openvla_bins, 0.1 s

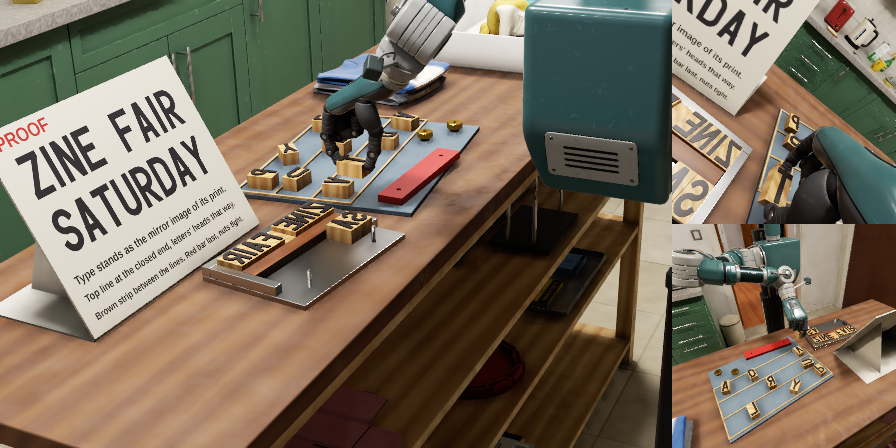R 24 -93 1605, 5 91 42, -86 -17 48, 23, tips 15 20 124, 15 72 125, 7 44 63, -10 42 56, -22 42 51. Base. Camera 664, -5 -91 -41

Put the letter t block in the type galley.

124 134 113 128 130 129 21 128 128 128 128 128 128 128 128 128 128 128 128 128 128 128 128 128 128
